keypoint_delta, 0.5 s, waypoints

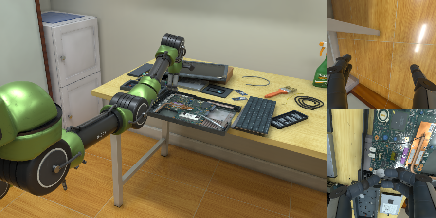R 63 511 1213, 2 100 8, -21 8 -97, 5, tips 0 -12 129, 12 14 132, -12 5 128. L -404 956 1175, 22 88 42, -41 48 -78, 126, tips 0 75 145, 12 -74 147, -12 -74 147. Camera 1314, 1 45 89, 100 -3 0

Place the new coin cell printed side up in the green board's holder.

R595518472502500494500499505t500504498i500492495m500500500 L500500500
